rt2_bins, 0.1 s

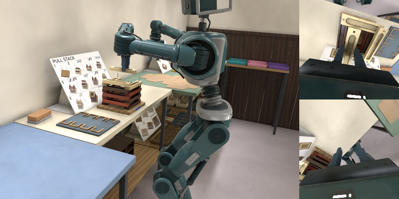R 292 -333 232, 1 -1 -100, -79 -62 0, 45. L 414 -39 212, 1 0 -100, 25 97 0, 30. Base. Camera 108 1356 493, 11 -95 -30, -99 -13 6

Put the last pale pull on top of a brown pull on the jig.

0 128 128 128 128 128 128 151 128 128 129 128 128 128 209 128 128 128
